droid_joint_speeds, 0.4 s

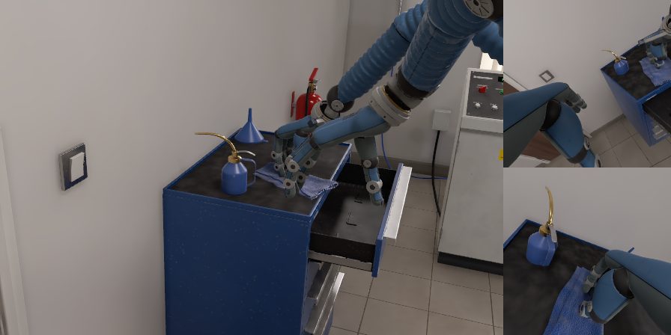R joints 127 11 -16 86 -19 -2 30, 817 -555 172, 3 -1 -100, 89 -46 3, 26, tips 27 49 198, 37 100 200, 7 101 200, -22 102 194. L joints 137 2 58 108 90 58 -77, 592 -99 339, 0 0 -100, -100 0 0, 154, tips 26 17 196, 37 -167 198, 7 -168 200, -22 -169 194. Torso joints 334. Camera 411 1042 840, 30 -88 -37, -94 -33 4

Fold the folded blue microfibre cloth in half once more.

[-0.02, 0.00, 0.00, -0.01, 0.00, 0.01, 0.00, 0.83, 0.000, 0.000, 0.000, 0.000, 0.001, -0.003, 0.000, 0.000, 0.000, 0.000, 0.000, 0.000, 0.00, 0.00, 0.00, 0.00, 0.00, 0.00, 0.00, 0.00, 0.000, 0.000, 0.000, 0.000, 0.000, 0.000, 0.000, 0.000, 0.000, 0.000, 0.000, 0.000, 0.000]
